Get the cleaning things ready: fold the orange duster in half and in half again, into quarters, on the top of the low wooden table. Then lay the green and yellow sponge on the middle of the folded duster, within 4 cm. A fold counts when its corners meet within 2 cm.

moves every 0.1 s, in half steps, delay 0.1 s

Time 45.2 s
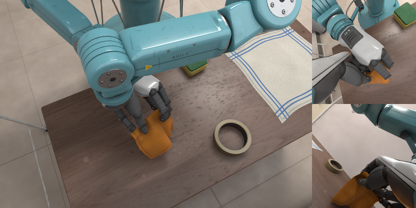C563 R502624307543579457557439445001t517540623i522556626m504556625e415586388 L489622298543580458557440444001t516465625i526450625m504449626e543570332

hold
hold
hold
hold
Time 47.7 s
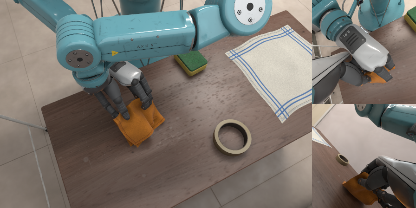C563 R490630319538585463561447441001t517540623i522556626m504556625e403590397 L477627309547576455555435447001t516465625i526451625m504449626e533575335

R471526528513500513500 L470526530503500502500
R474528528513500513500 L472528526507500508500
R472530526513500513500 L472528526510500510500
R474532528513500513500 L474528528510500510500
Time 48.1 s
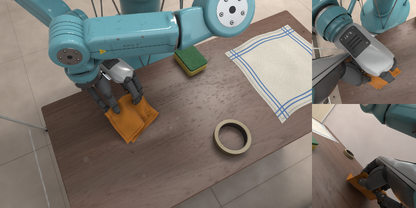C563 R483635325531590470565457437001t517540623i522556626m504556625e398590400 L470633316545578457556437446001t516465625i526450625m504449626e528578338

R472532526513500513500 L474528528511502511500
R475528526511500511500 L476526524511502511500
R477524520510500510500 L477524520510500510500
R486516515507498508500 L486516512507500508500
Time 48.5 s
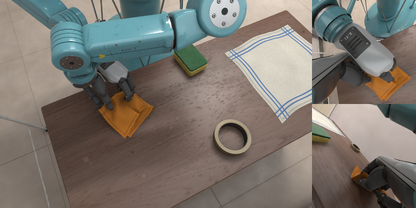C563 R477642331523595478568468434001t517540623i522555626m504556625e394590401 L465639322539584463560446441001t516465625i526450625m504449626e526580341

R496506505 L495504504502500504500
hold
hold
hold
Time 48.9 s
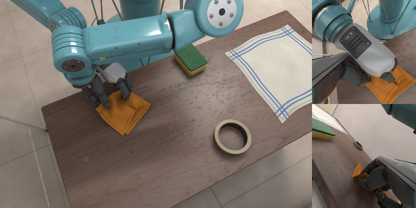C563 R475644333520596481570473434001t517540623i522555626m504556625e393589401 L463641323536587465562450440001t516465625i526450625m504449626e525581342

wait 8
R504486495498502499500e494494488 L508484493505500504500
R510472490e492488478 L513468487510500510500
R517464485498500499500 L517462481513500513500
R519462482 L520462477515500514500
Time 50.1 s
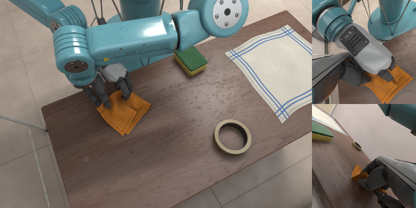C563 R476641332520596480569472433001t517540623i522555626m504556625e392588399 L464638322533589468564454438001t516465625i526450625m504449626e528581341

R520464480 L521462476515500514500
R522466479e510484465 L524462476513500515500
R524468476502500501500e510476455 L525466474511500511500
R527470475503500502500e512470449 L526470472508500509500
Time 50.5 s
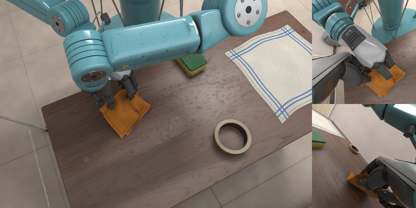C563 R481633328520596480569471433001t517540623i522555626m504556625e394585393 L468630318523595478568468434001t516465625i526450625m504449626e535578339

R526474477505500504500e515468448 L525472474508500506500
R522476479505500504500e517474458 L524476478506500505500
R513486487e513486477 L514486485
R505496496 L505496494
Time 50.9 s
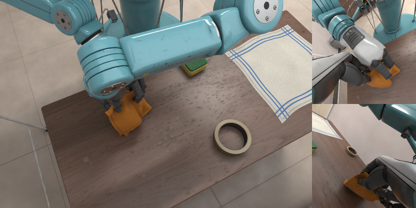C563 R486628323518597482569475433001t517540623i522555626m504556625e397579383 L473624313518597483570475433001t516465625i526450625m504449626e540575337

hold
L500500500
R500500500
hold
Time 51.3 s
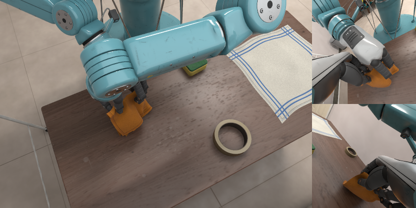C563 R486627322518597483570475433001t517540623i522555626m504556625e398579382 L474624312518597483570476433001t516465625i526450625m504449626e540575336

hold
hold
R501500498505500506500 L498498499504500505500
R503500500510500510500e508476471 L500494497510500510500
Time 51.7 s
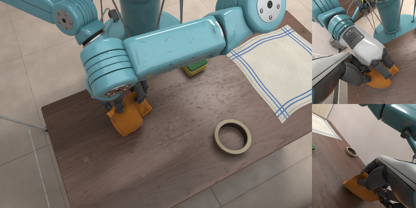C563 R486627322518597483570475433001t517540623i522555626m504556625e398579382 L474624312518597483570476433001t516465625i526450625m504449626e540575336

R504500498513500513500 L500494497513500513500
R503500500511500511500e513470467 L500494497510500513500
R502500501507500508500
hold
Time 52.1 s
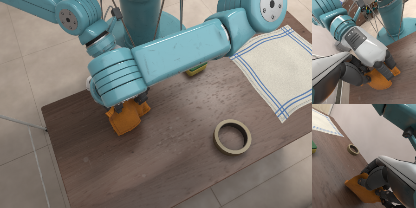C563 R487627322510599490571486431001t516540623i522555625m504556625e400573376 L474623312510599491571486431001t516465625i526450625m504449626e541575337

hold
hold
hold
hold
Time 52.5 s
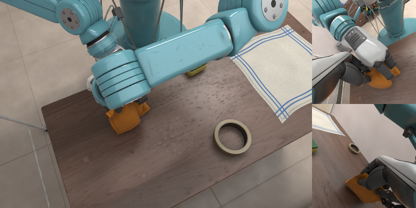C563 R486627322508599491571488431001t516540623i522555625m504556625e400573375 L474623312509599491571487431001t516465625i526450625m504449626e542575337

hold
R502516501498498499500 L499514502
R499528502497498498500 L498526503498502496500
R490526510498500496500 L489526511493502492500
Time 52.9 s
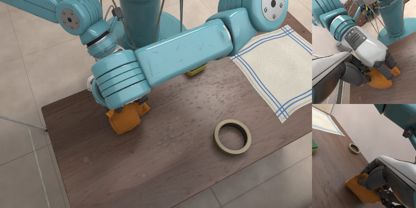C563 R486628322509599491572487431001t516540623i522555625m504556625e400573375 L474624312509599491572487431001t516465625i526450625m504449626e542575337

R480518520498498496500 L477518520489502489500
R476512524495498496500 L471514528487504487500
R475514526495498496500 L472514526487504487500
R476516524496496495500 L473518525487504487500
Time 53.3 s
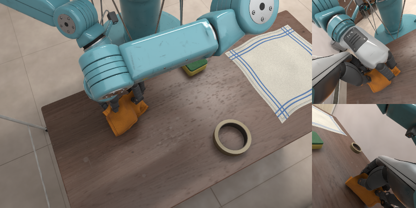C563 R483633326512599489572484432001t516540623i522555625m504556625e396576379 L470628315516597484569477431001t516465625i526450625m504449626e538577338

R477520523495496494500 L474522523485504486500
R478524521495498494500 L474526523485504486500
R480526520496498495500 L477526523485504486500
R483526519495496496500 L478528521487502487500
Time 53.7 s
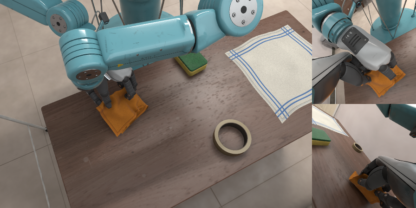C563 R478637330516598485572478435001t516540623i522555626m504556625e390578385 L465633320525593474564464432001t516465625i526450625m504449626e531579339

R483528519495498496500 L480530520490502490500
R482528517496500495500e492522537 L481530518491502493500
R485526513496500495500e497524540 L483526515494502495500
R490518510e499516527 L490516510497500498500
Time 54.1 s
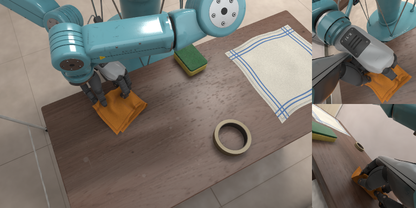C563 R475642334519597483573474436001t516540623i522555626m504556625e387582392 L461639324532588466560453435001t516465625i526450625m504449626e525580342

hold
hold
hold
hold
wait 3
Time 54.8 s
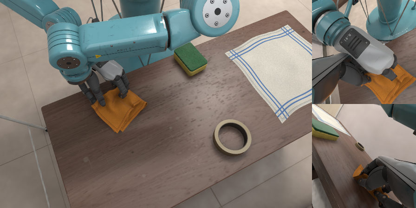C563 R473644335521596482572472437001t516540623i522555626m504556625e387584395 L460641325533588465559452435001t516465625i526450625m504449626e524581342

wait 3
R509488492500502500500 L510486490505498504500
R518476483 L520472480510496510500
R524468478502504501500 L527464475513496515500
R526466477503504502500 L528464474515496517500
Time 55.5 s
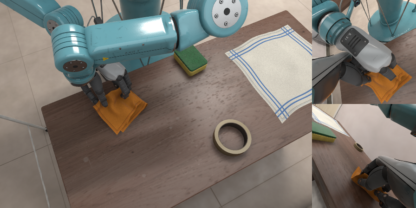C563 R476641333520596482572473436001t516540623i522555626m504556625e388583394 L462637323529591469563458435001t516465625i526450625m504449626e527580341

R527464475504504505500 L529464472517496518500
R528466474505504506500 L530466470517496518500
R528468474506504505500 L530468470515496517500
R529470472508502506500e528474454 L530470470513498513500
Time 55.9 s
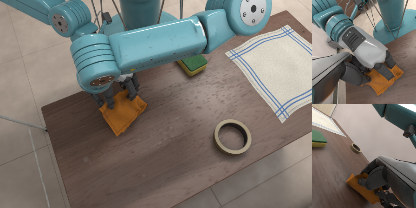C563 R481634328516597484571477433001t516540623i522555626m504556625e393581387 L468630318517597481569474433001t516465625i526450625m504449626e536578339

R529474472508500509500e528464444 L530472470510500510500
R527478475507500508500e528464451 L528476474508500509500
R515486484505500504500e518480473 L515486484
Re506494492
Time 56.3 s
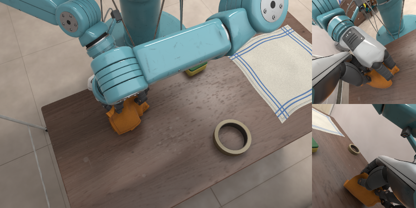C563 R487629322511599489571484431001t516540623i522555625m504556625e399575377 L474624312509599488571485432001t516465625i526450625m504449626e542576338

L500500500
L500500500
hold
hold
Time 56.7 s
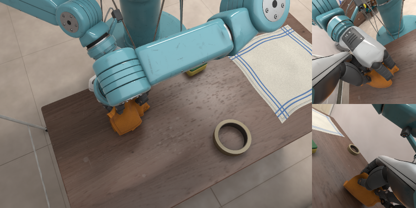C563 R487628322511599490571485431001t516540623i522555625m504556625e400574376 L474624312510599488571485432001t516465625i526450625m504449626e543576337

hold
hold
hold
hold
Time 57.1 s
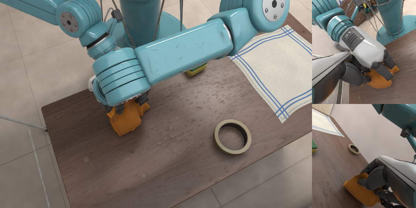C563 R487628322511599490571485431001t516540623i522555625m504556625e400574376 L474624312510599488571484432001t516465625i526450625m504449626e543576337

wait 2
Rt500510497i499492497m500498499
Rt499499500i499500499m500502500
Rt499493501i500505500m500505501
Rt499492501i500506500m500505500
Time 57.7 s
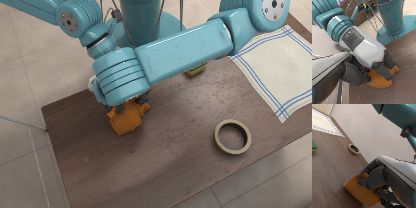C563 R487628322511599490571485431001t516540623i521556625m504557625e400574376 L474624312510599488571484432000t516465625i526450625m504449626e543576337

Rt499493501i500506500
Rt500497500i500502500
hold
hold
